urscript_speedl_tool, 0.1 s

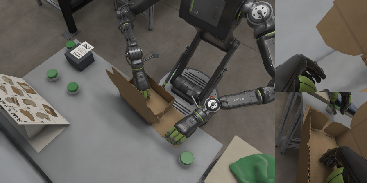R 13 1004 621, 1 100 0, 28 0 -96, 65, tips 16 9 124, 21 90 125, 4 89 125, -13 91 122, -27 93 108. L 123 950 356, -54 80 -25, 59 58 56, 21, tips 15 -29 124, 21 -64 125, 5 -65 125, -12 -64 122, -27 -67 109. Base. Camera 1801, -2 85 53, 100 2 0

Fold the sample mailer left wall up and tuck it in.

speedl(in_tool([0.000, 0.000, 0.000, 0.00, 0.00, 0.00]), a=5) # right
rq_move(65) # right
set_thumb([0.000, 0.000, 0.000]) # right
set_index([0.000, 0.000, 0.000]) # right
set_middle([0.000, 0.000, 0.000]) # right
set_ring([0.000, 0.000, 0.000]) # right
set_little([0.000, 0.000, 0.000]) # right
speedl(in_tool([-0.027, -0.001, 0.167, 0.00, 0.00, 0.00]), a=5) # left
rq_move(216) # left
set_thumb([0.000, 0.000, 0.000]) # left
set_index([0.000, 0.000, 0.000]) # left
set_middle([0.000, 0.009, -0.002]) # left
set_ring([0.000, 0.000, 0.000]) # left
set_little([0.000, 0.000, 0.000]) # left
set_base([0.000, 0.000, 0.00])
